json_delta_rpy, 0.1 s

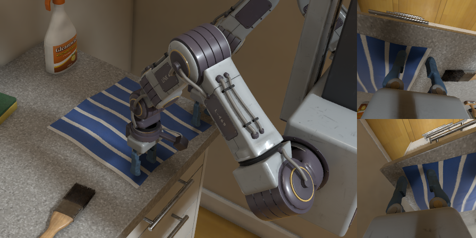R 363 -137 959, 0 0 -100, 10 100 0, 41. L 386 94 959, 0 0 -100, 10 99 0, 41. Base. Camera -118 914 1905, 35 -68 -64, -85 -52 9

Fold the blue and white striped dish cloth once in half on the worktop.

{"right": {"position": {"x": -0.3, "y": -0.9, "z": -10.0}}, "left": {"position": {"x": -0.7, "y": 1.2, "z": -10.1}}}
